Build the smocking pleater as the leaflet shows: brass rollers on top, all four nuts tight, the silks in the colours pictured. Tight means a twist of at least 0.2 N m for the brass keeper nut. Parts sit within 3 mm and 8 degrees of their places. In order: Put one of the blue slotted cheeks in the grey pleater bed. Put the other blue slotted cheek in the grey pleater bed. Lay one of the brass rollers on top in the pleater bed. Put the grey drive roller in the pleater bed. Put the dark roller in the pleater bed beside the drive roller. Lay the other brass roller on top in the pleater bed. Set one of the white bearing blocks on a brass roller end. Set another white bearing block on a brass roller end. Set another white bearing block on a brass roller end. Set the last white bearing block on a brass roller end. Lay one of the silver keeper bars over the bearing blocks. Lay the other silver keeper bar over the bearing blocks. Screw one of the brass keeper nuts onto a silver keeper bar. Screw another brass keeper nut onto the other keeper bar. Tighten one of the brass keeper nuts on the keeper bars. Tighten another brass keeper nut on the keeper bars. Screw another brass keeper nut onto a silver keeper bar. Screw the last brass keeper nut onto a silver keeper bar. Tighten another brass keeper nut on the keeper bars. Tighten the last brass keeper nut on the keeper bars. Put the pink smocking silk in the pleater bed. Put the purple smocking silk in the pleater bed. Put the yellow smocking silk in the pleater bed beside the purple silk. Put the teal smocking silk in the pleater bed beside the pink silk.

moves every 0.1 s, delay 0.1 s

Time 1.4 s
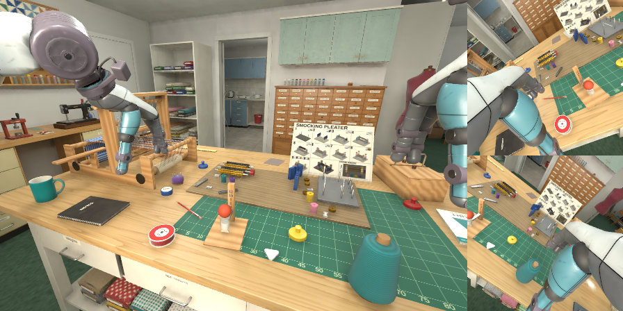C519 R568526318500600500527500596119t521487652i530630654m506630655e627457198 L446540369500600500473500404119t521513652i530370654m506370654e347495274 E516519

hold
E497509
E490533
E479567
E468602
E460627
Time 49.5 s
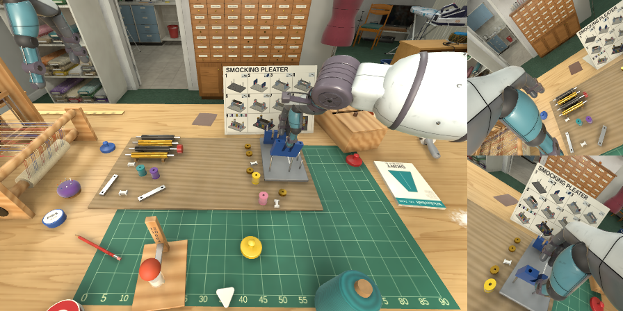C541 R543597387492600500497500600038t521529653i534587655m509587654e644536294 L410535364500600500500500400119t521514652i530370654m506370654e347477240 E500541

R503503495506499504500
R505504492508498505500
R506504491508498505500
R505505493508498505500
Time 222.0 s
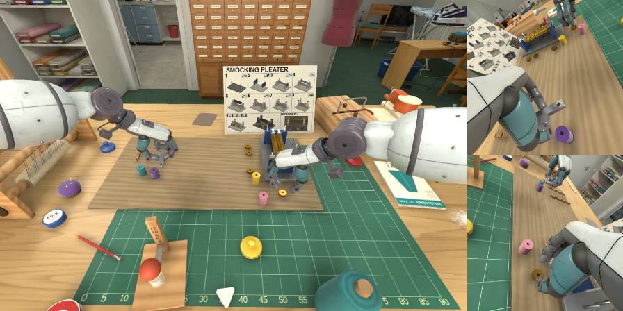C541 R541629363500600500414500550030t522532653i533583655m509583654e651540285 L439625392499600498407498462002t524459633i527428636m509444579e355538294 E500541

L554491520501483499500e528477527
L555491520502483500500
L555492519501483500500
L555491519501483500500e542469530
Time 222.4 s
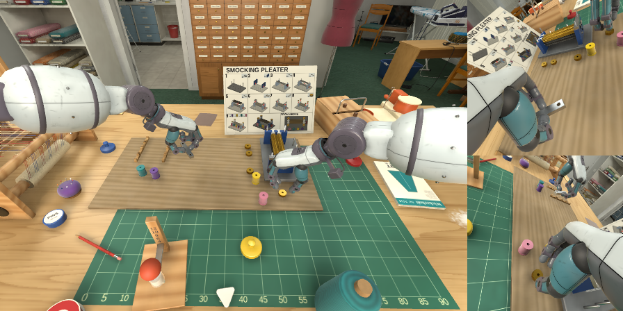C541 R541629363500600500414500550030t522532653i533583655m509583655e651540286 L457622399500600499417499444002t524459633i527428636m509444579e367530305 E500541

L554491520501483500500
L554490520502483501500e547478528
L555491520502483500500e547487526
L555491520501482500500e550489525
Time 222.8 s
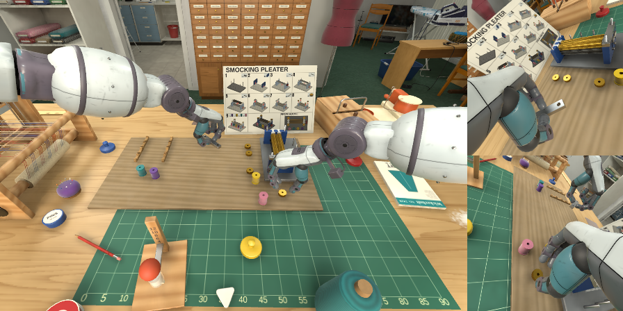C541 R541629363500600500414500550030t522532653i533583655m509583654e650540285 L482618407499600499435499424002t524459633i527428636m509444579e384520317 E500541

L555492520501482500500e554488524
L554491520501483501500e556490522
L555492520501483501500e558494520
L554491520502483501500e560496518
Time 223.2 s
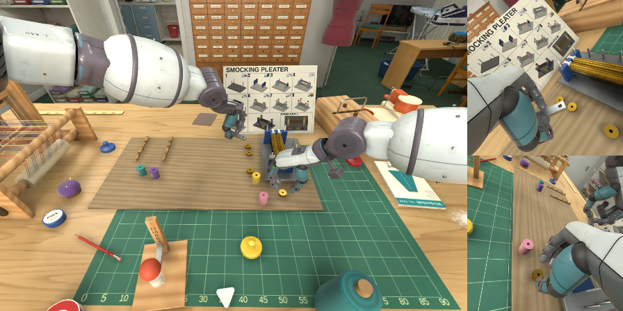C541 R541629363500600500414500550030t522532653i533583655m509583654e651540285 L504615415500600498455498411002t524459633i527428635m509444579e405516326 E500541

L554492520502482500500
L553492521501482500500e556514514
L554491521501483501500
L551494520501484501500
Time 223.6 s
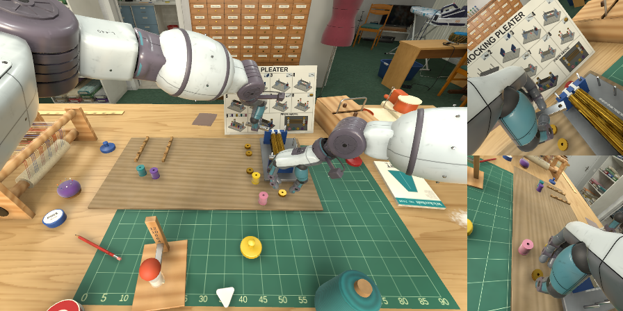C541 R541629363500600500414500550030t522532653i533583655m509583655e651540286 L525611423500600498478499403002t524459633i527428636m509444579e428517333 E500541

L548496518502485501500
L536503513501488501500
L522510507501493500500
L508512503e515507501
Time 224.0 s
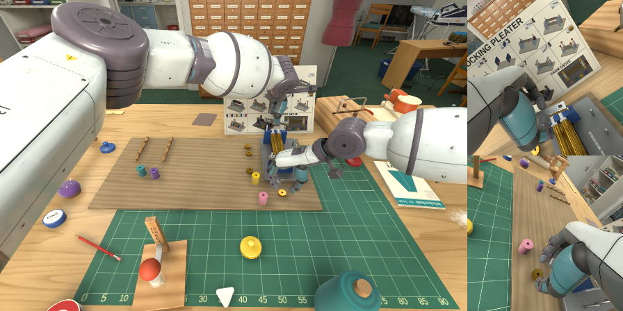C541 R541629363500600500414500550030t522532653i533583655m509583654e650540286 L542611430499600498496498400002t524459633i527428636m509444579e450524335 E500541

L500508501
hold
L500500500
hold
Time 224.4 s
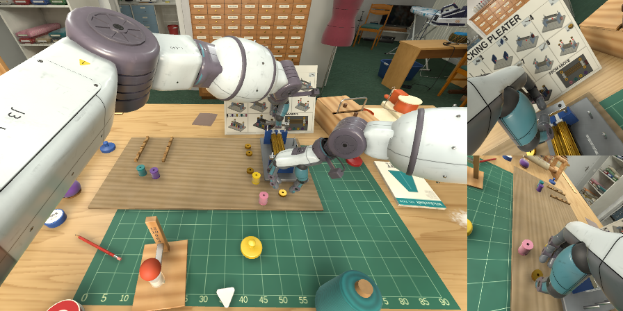C541 R541629363500600500414500550030t522532653i533583655m509583654e651540285 L543614430500600499497499400002t524459633i527428636m509444579e454525335 E500541

hold
hold
L499500500500499498500
L499500500500497495500
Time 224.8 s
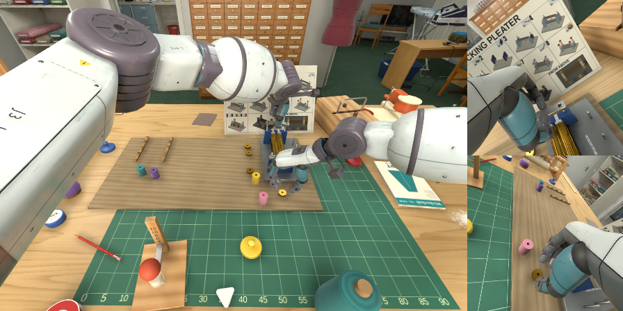C541 R541629363500600500414500550030t522532653i533583655m509583654e651540285 L543614430500600499497499400002t524459633i527428636m509444579e454525335 E500541

L498500500499496493500
L498500500498496491500
L498500500498497492500
L499500500499498494500
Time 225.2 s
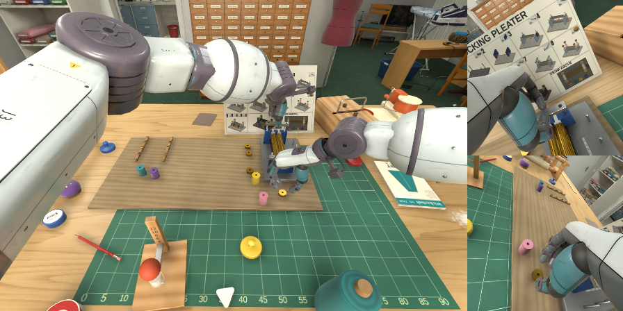C541 R541629363500600500414500550030t522532653i533583655m509583654e651540285 L543614430511599498502498400002t524459633i527428636m509444579e450526336 E500541

hold
L500500500500499498500
hold
hold
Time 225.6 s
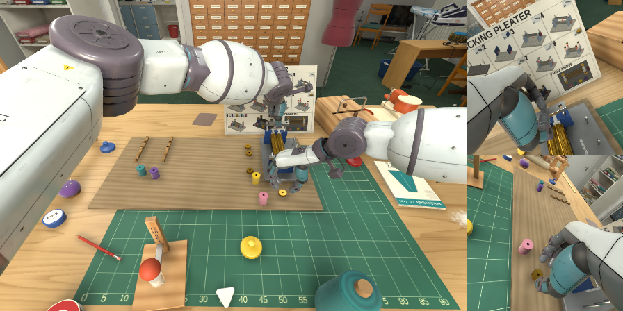C541 R541629363500600500414500550030t522532653i533583655m509583654e651540285 L543614430515599498504497400002t524459633i527428636m509444579e448527336 E500541

Lt502488495i503513492
hold
hold
L499502500499500499500
L499504500
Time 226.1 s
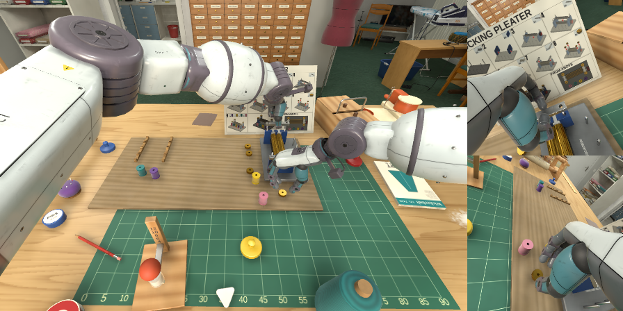C541 R541629363500600500414500550030t522532653i533583655m509583654e651540285 L543614430515599498504497400002t525459633i528428636m509444579e447527336 E500541

L498507500499500499500
L499509499
hold
hold
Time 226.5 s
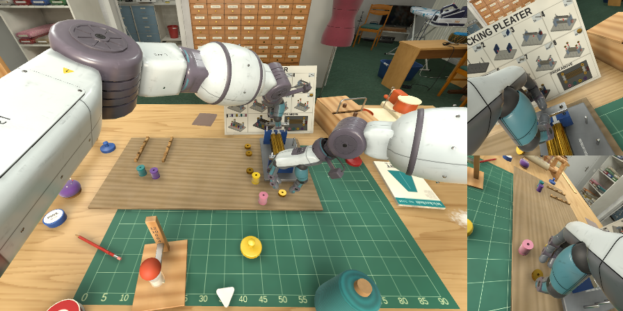C541 R541629363500600500414499550030t522532653i533583655m509583654e651540286 L543615430517599497504496400002t525459633i528428635m509444579e447529336 E500541

hold
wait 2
L499505500500499500500
L498503500
L498503501
